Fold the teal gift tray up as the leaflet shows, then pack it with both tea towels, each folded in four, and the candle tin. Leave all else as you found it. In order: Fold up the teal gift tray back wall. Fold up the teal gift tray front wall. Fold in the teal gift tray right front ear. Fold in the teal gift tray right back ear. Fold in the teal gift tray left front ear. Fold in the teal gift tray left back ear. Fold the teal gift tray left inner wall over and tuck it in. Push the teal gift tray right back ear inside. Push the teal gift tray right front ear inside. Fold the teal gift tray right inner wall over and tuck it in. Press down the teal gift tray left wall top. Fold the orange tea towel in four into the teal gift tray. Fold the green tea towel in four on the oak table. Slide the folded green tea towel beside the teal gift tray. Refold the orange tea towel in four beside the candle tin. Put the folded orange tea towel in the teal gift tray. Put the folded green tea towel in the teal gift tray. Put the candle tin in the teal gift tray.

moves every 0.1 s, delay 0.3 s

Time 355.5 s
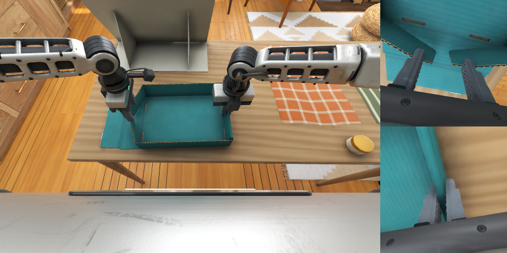C563 R533624323501600501600499503008e596547295 L455616320498600500504500400053e396540287 E500563

hold
R499501501500499500505
L504511497
L503511497
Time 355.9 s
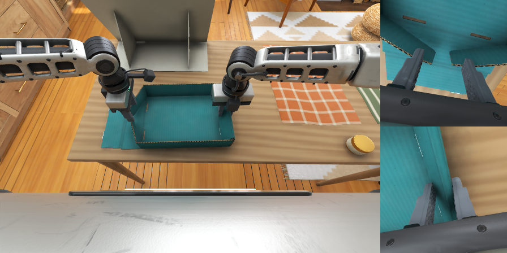C563 R533624322501600500600499503025e595547295 L455617320498600500504501400054e396540287 E500563

hold
L504512497
hold
L504512497
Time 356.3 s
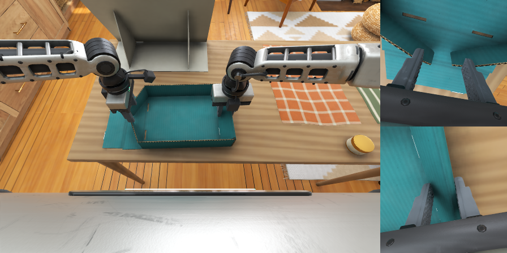C563 R533624322501600500600499504031e595547295 L455617320498600501504501400054e396540286 E500563

R499501501500500501494
R500502500
R500503500500500502494
R502504500 L505512497
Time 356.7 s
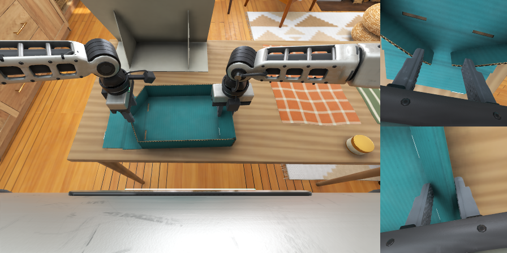C563 R533624322501600500600499504031e595547295 L455618320498600501504501400053e396541287 E500563

R501505500499499501494
R502505500
R501504500500500500494 L506512497
R501504500
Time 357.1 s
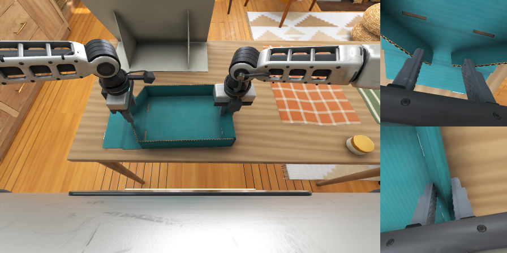C563 R534624322500600501600500503021e597547295 L455618320498600501504501400053e396541287 E500563

R500504500499500501495
R500505500
hold
hold
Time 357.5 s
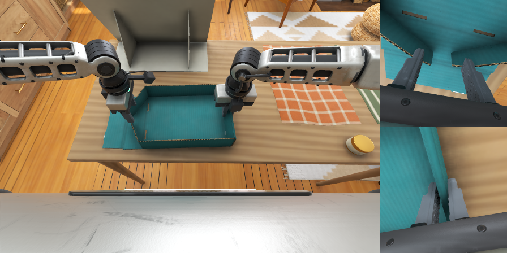C563 R535625322500600501600500503013e597547294 L455618320497600501504501400053e396541287 E500563

R499505500500500500497
R499505500500500500497
R499505500499500500497
hold
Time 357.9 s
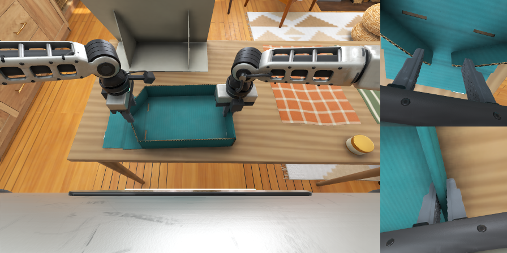C563 R535625323500600500600500503010e597547294 L455618320497600501504501400053e396541287 E500563

hold
hold
R498504500500499501497
hold
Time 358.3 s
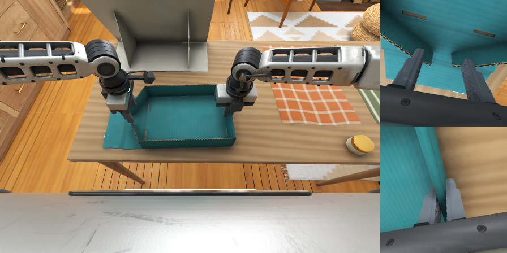C563 R535625323500600500600500503009e597547294 L455618320497600501504501400053e396541287 E500563

hold
hold
hold
hold
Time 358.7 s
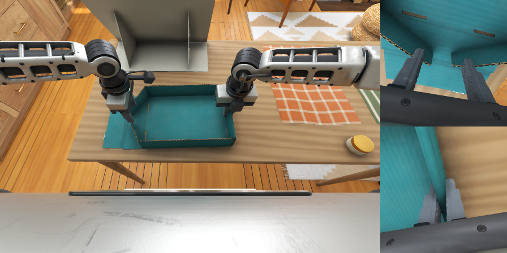C563 R535625322500600500600500503008e598547294 L455618320497600501504501400053e396541287 E500563

hold
hold
R499505500499500499500
R499505500500500497500
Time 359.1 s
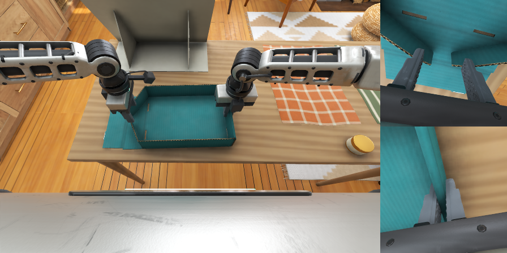C563 R535625322500600501600500503008e597547294 L455618320497600501504501400053e396541287 E500563

R500505500500500496500
R501505500500500495500
R501506500500499493500
R502506500500499493500
R502507500500500493500
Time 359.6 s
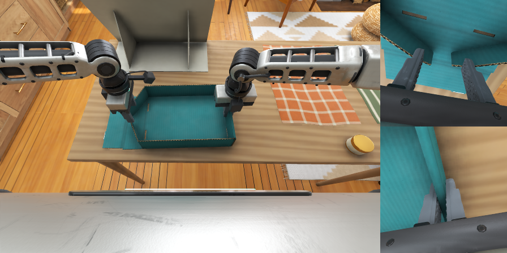C563 R535625322502600501600498503008e596547295 L454618320497600501504501400053e396541287 E500563

R502507500500500493500 L506512497
hold
hold
R500504500499499498515
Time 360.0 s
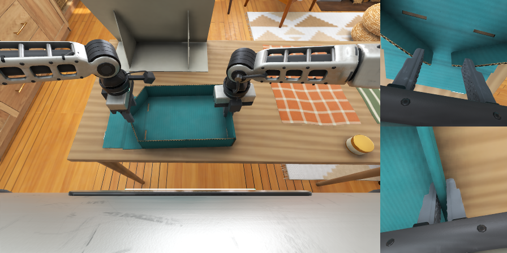C563 R536625323506600501600494503010e595547296 L455618320497600501504501400053e396541287 E500563

R499502500499499502505
R499500500500500504500
R499499500499500505500
R497500497494500503500
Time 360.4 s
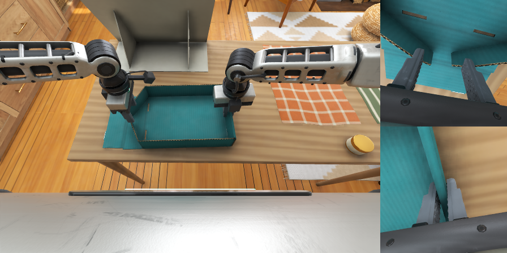C563 R536625322506600500600494503024e595547296 L455618320498600501504501400055e396541287 E500563

R498501493488500500500
R497501490485500500500
R497500489483500500500
R497500488482499500500
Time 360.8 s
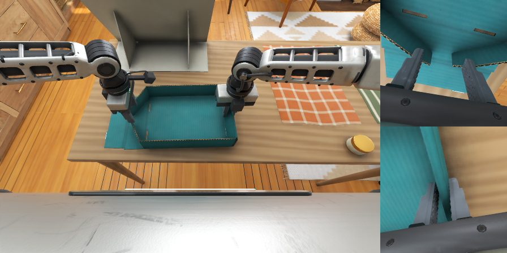C563 R536625322500600497600500503016e597547294 L455618320498600501504501400055e396541286 E500563

R497500488482499500500
R496500488482499500500
R496500488482500500500 L502513496
R497500488483500500500
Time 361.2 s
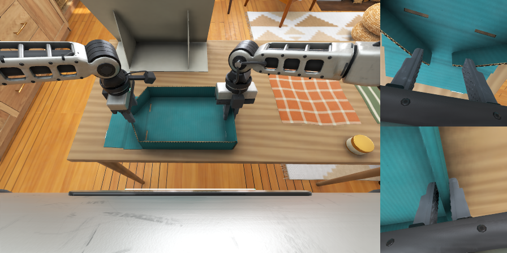C563 R536625318501597475600499503017e593548296 L455618320498600502503502400056e396541286 E500563

R497499488483499500500
R497499488483499500500
R497500490485499500500
R497501493491499500500
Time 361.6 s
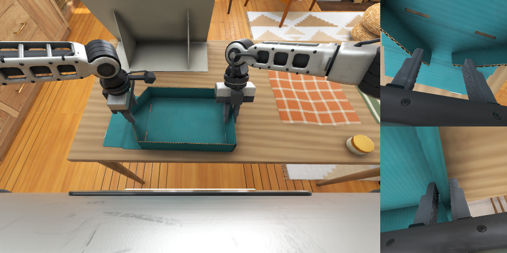C563 R536624314501588452600500502017e588551298 L455618320499600502503502400055e396541286 E500563

hold
hold
hold
hold
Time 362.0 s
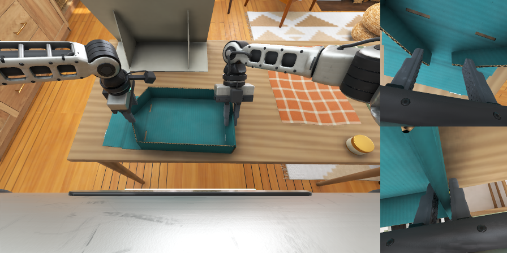C563 R536623311501577437600500503016e583553299 L456618320499600502503502400055e396541286 E500563

R497504498
R497505498
R497506498
R497507498
R497508499
R500501501500500500500
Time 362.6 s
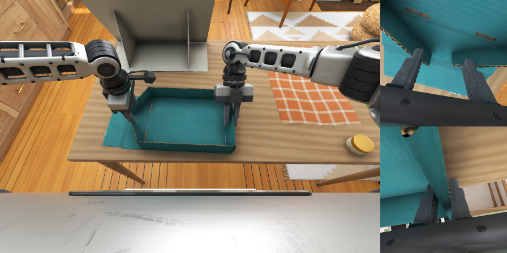C563 R536623311502577436600500503017e582553299 L456618320499600502504502400055e396541287 E500563

R499499501
hold
hold
hold
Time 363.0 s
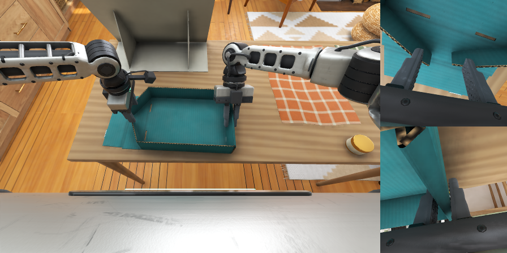C563 R536624311501578437600500503016e583554299 L456618320499600502504502400055e396541287 E500563

hold
R500500501498501499500
R500500501498502499497
R501500501498503499500
R501500501499505500500
hold
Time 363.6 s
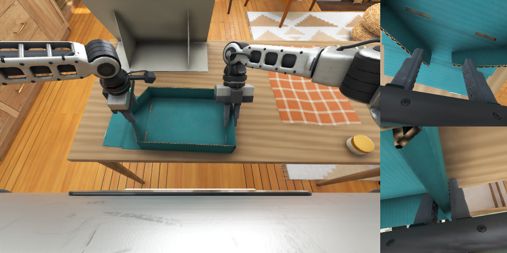C563 R536623311501577436600500502016e583554299 L456618320499600502504502400056e396541286 E500563

hold
hold
R501501500499500499496
hold
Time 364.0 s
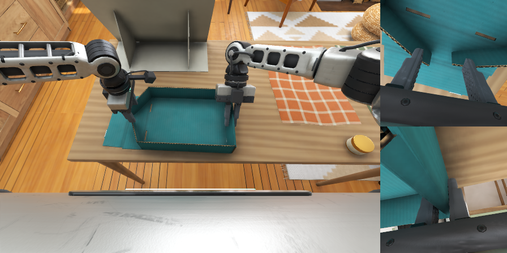C563 R536623311498577436600500497014e584554298 L456618320499600502504502400056e396541286 E500563

R501501500499500500496
hold
hold
hold
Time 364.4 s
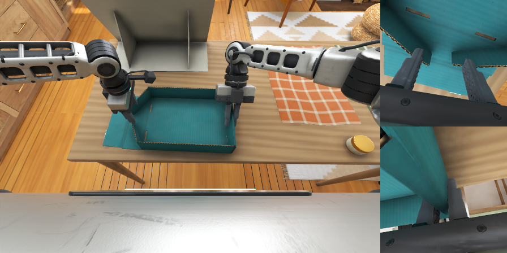C563 R536623311498577436600500497011e584554298 L456618320499600502504502400056e396541286 E500563

hold
R501502501
R500503501
R500504501
